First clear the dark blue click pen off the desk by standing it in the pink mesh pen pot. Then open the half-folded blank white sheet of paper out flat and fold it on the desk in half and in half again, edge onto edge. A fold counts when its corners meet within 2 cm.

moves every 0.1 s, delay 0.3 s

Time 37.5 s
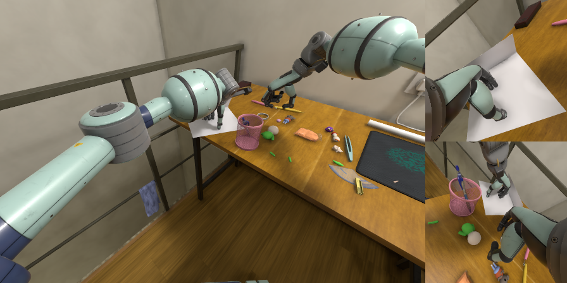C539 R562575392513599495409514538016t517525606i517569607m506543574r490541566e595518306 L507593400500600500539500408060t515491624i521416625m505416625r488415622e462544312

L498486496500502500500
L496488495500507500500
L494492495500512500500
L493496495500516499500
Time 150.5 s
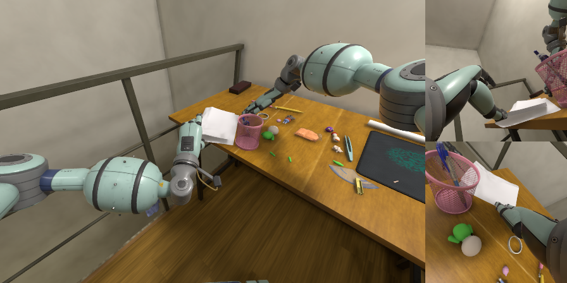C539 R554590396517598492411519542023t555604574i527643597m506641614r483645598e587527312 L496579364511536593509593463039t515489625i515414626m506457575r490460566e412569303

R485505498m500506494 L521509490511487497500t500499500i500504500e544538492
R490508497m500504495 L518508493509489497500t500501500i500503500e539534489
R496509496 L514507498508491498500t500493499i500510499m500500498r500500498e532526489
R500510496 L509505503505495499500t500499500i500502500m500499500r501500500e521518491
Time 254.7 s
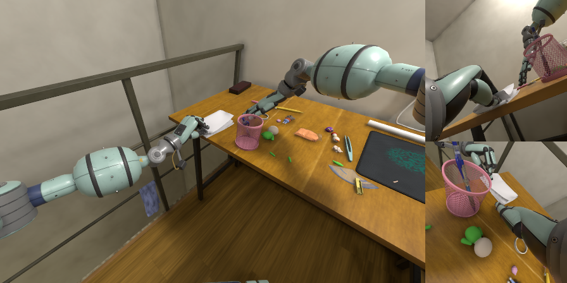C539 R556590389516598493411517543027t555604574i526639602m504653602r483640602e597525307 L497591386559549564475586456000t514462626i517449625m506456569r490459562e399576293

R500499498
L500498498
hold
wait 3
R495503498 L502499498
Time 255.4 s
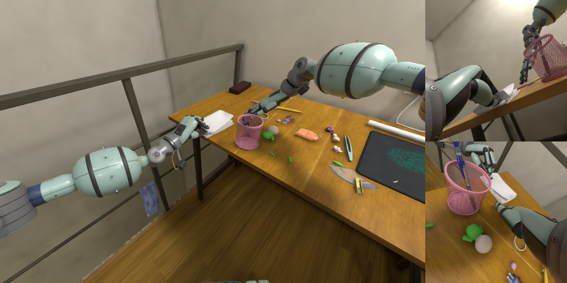C539 R557590389516598492412518543027t555604574i526639602m504653602r483640602e597524307 L497591386559550564475586456000t514462626i517449625m506456569r490459562e399576293

R491505499500500501500 L503499498
R498500498
R509492496500500500500
R513485495500501499500
R510484495
R506485496500501500500
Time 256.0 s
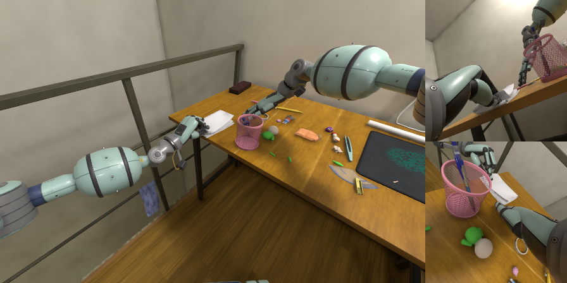C539 R556591389515599492411517543027t555604574i526639602m504653602r483640602e598524307 L498591386559549564475586456000t514462626i517449625m506456569r490459562e400576293

R504490497500501500500
R502495497
R501498498
R500499498
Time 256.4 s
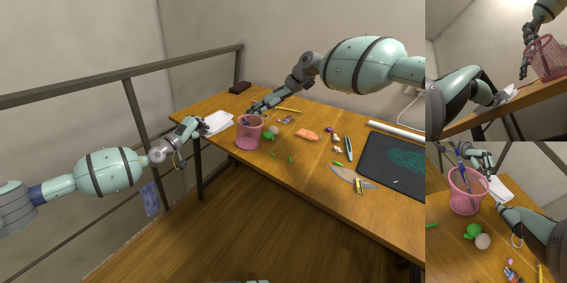C539 R559585388515598492412517544027t555604574i526639602m504653602r483640602e600522305 L498591386559549564475586456000t514462626i517449625m506456569r490459562e399576293

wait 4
R500499497
hold
hold
R500499498
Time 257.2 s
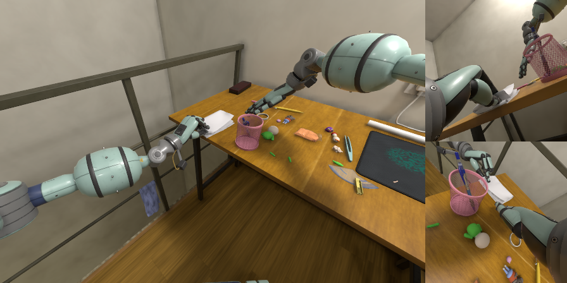C539 R559585388516598492412517545027t555604574i526639602m504653602r483640602e600522305 L498591386559549564475586456000t514462626i517449625m506456569r490459562e399576293

hold
R499499498
R496497498
R492495499501500501500
R484492501
R477491503501500502500
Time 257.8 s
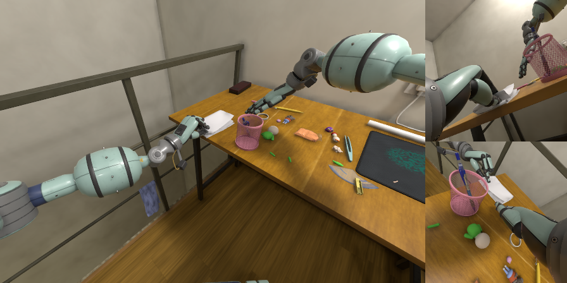C539 R559584388515598492412517545027t555604574i526639602m504653602r483640602e599521305 L498591386559550564475586456000t514462626i517449625m506456569r490459562e399576293

R471493504501500502500
R469497505502501503500
R468501506502501503500
R467503507502501504500 L502499498
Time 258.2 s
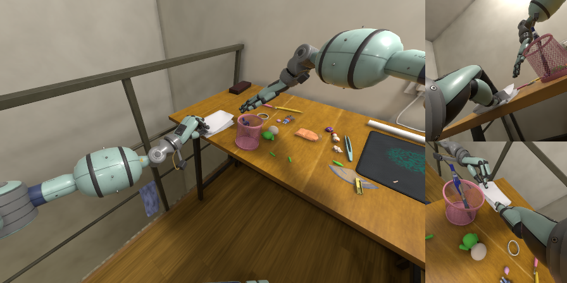C539 R550581390513599493412515545027t555604574i526639602m504653602r483640602e595521307 L498591386559550564475586456000t514462626i517449625m506456569r490459562e399576293

R468504506502501503500
R471505505502501503500
R477508504502500503500
R483511503
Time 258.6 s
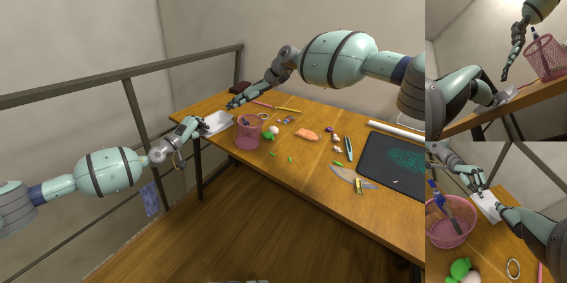C539 R536582394508600495412509546027t555604574i526639602m504653602r483640602e587522311 L498591386559549564475586456000t514462626i517449625m506456569r490459562e400576293

R489512501501500501500
R493512500
R497511498
R499510497
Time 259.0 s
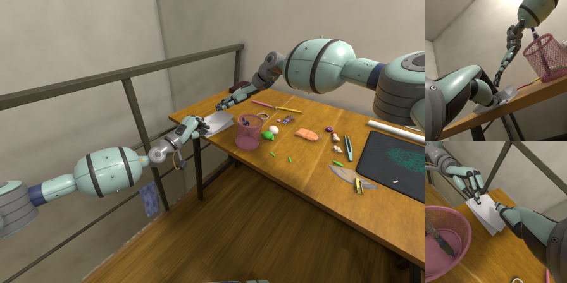C539 R528587396505600497412506547027t555604574i526639602m504653602r483640602e582526313 L498591386559549564475586456000t514462626i517449625m506456569r490459562e400576293

R500510497
R501510498
R501509498
R500508497
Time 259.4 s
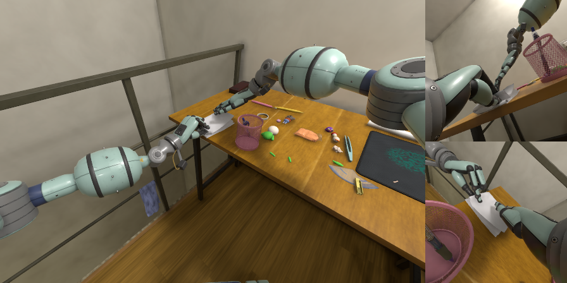C539 R527591396505600497412506547027t555604574i526639602m504653602r483640602e582528314 L498591386559549564475586456000t514462626i517449625m506456569r490459562e400576293

R500508496
R501508497
R502508497
R502508497
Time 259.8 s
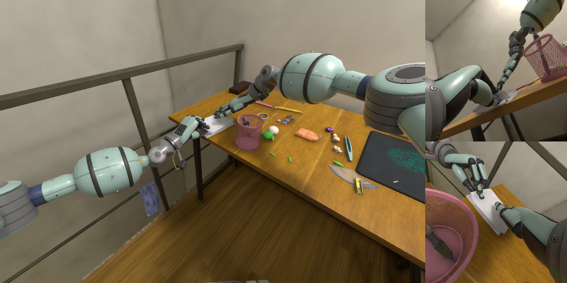C539 R527595396505600497412506547027t555604574i526639602m504653602r483640602e582530314 L498591386559549564475586456000t514462626i517449625m506456569r490459562e400576293

R502508497
R502507497
R501507497
R501507497
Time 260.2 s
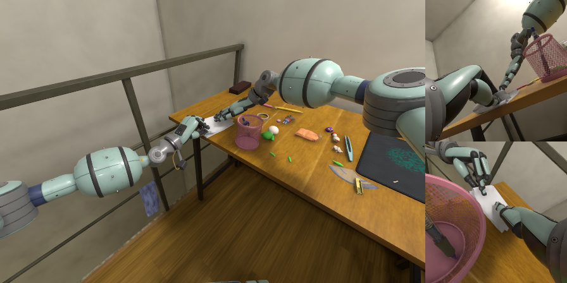C539 R528599396504600498412505547028t555604574i526639602m504654601r483640602e582532314 L498591386559549564475586456000t514462626i517449625m506456569r490459562e400576293

hold
R501506497
Rr500499501
hold
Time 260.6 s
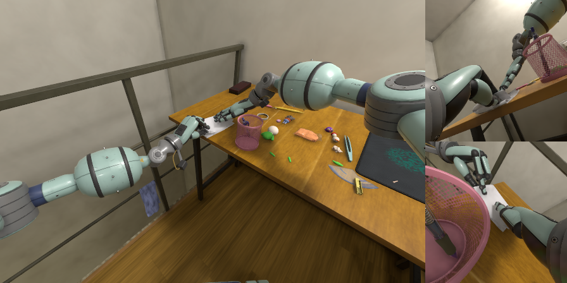C538 R528599396503600499412503547028t555604574i526640601m505655600r483641601e584533314 L498591386559549564475586456000t514462626i517449625m506456569r490459562e400577293

hold
R501504497
R501502497 L501500498
R501498497
R501494497
R500491497
R500487498
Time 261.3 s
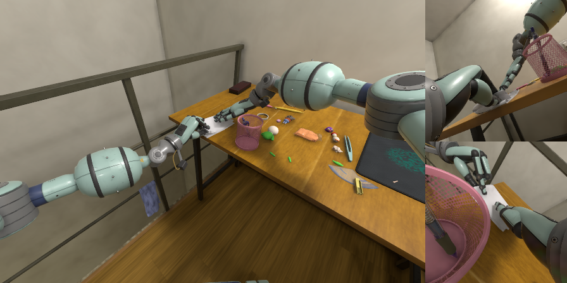C539 R528599396503600498412504546028t555604574i526640601m504655600r483641601e584532314 L498591386559549564475586456000t514462626i517449625m506456569r490459562e400577293

R499485499
R498484500
R497485500
R498489499
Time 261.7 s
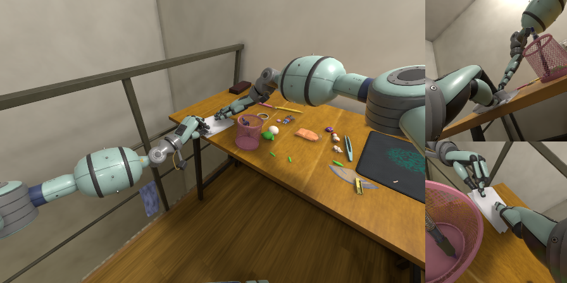C539 R528595396505600497412505547027t555604574i526639602m504653602r483640602e582530314 L498591386559549564475586456000t514462626i517449625m506456569r490459562e400577293

hold
hold
L501498498
R500499497
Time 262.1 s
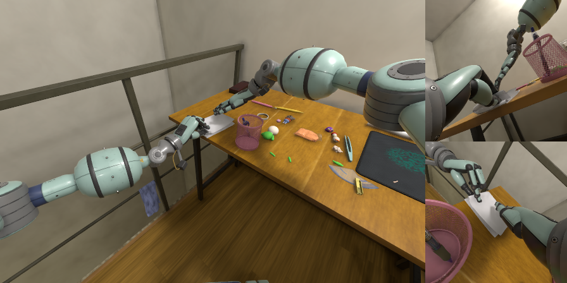C539 R527591397505600497412506547027t555604574i526639602m504653602r483640602e581528314 L498591386559549564475586456000t514462626i517449625m506456569r490459562e400577293

hold
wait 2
R502503498 L500500499
R503505498
R501499499
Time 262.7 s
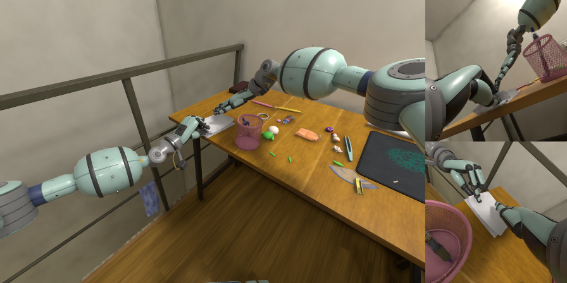C539 R527591397505600497412506547027t555604574i526639602m504653602r483640602e581528314 L498591385559550564475586456000t514462626i517449625m506456569r490459562e399576293

R498490500
R497488499
R498492498
R500496498
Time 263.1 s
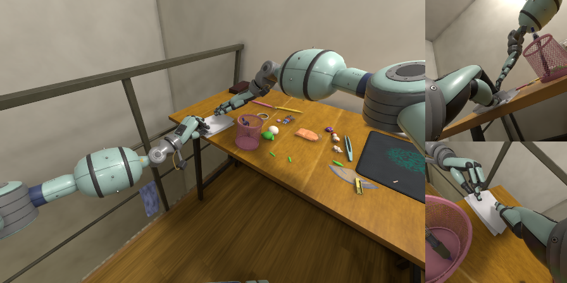C539 R527590398505600497412506547027t555604574i526639602m504653602r483640602e580529314 L498591386559549564475586456000t514462626i517449625m506456569r490459562e399577293

hold
hold
hold
hold
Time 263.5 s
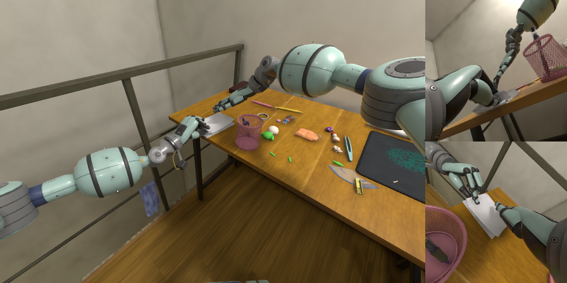C539 R527588398505600497412506547027t555604574i526639602m504653602r483640602e580528314 L498591386559549564475586456000t514462626i517449625m506456569r490459562e400577293

hold
R500500498
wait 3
R501501498500500501500 L500501499
R501503498499499502500
R501506499497497502500 L501502498
R500508499496496503500
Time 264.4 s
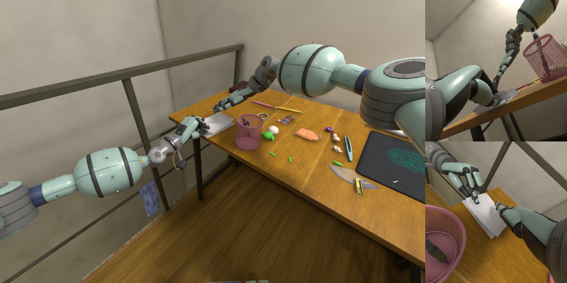C539 R527588398505600497412506547027t555604574i526639602m504653602r483640602e579528314 L498591386559549564475586456000t514462626i517449625m506456569r490459562e400577293

R500509498497497503500
R502508497498498502500
R502506495
R501506495
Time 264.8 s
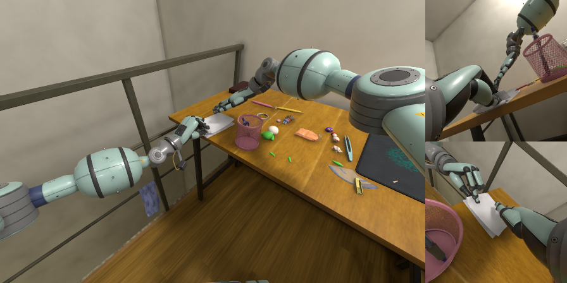C539 R527591399501600493410504543027t555604574i526639602m504653602r483640602e575534316 L498591386559549564476586456000t514461626i517449626m506456569r490459562e400577293

R502505494
R502505494
R503505494
R502505494
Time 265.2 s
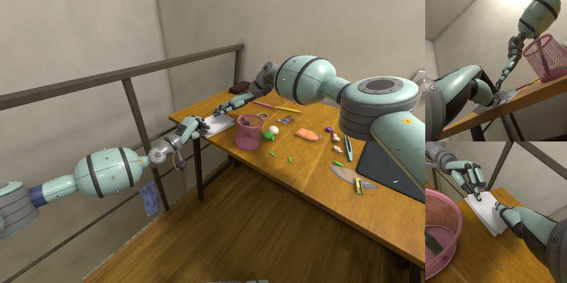C539 R527594399500600492409503542027t555604574i526639602m504653602r483640602e575536316 L498591386559549564476586456000t514462626i517449626m506456569r490459562e400577293

R502505494
R502506494
R502507494
R503507495
